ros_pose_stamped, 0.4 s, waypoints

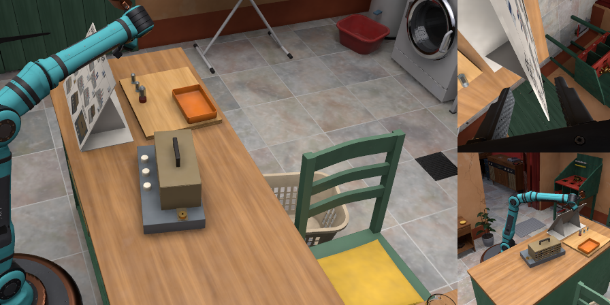R 672 304 285, -23 66 -72, -83 25 50, 50. Base. Camera -6 -1228 1312, 47 57 -67, 80 -60 5
pose: {position: {x: 0.6718, y: 0.3039, z: 0.2853}, orientation: {x: -0.489, y: 0.788, z: 0.366, w: 0.082}}
gripper: {position: 0.0504}
base: {forward: 0.0000, left: 0.0000, turn_left: 0.000}

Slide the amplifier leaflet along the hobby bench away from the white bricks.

pose: {position: {x: 0.6652, y: 0.3262, z: 0.2633}, orientation: {x: -0.492, y: 0.786, z: 0.366, w: 0.080}}
gripper: {position: 0.0434}
base: {forward: -0.0001, left: 0.0000, turn_left: 0.000}
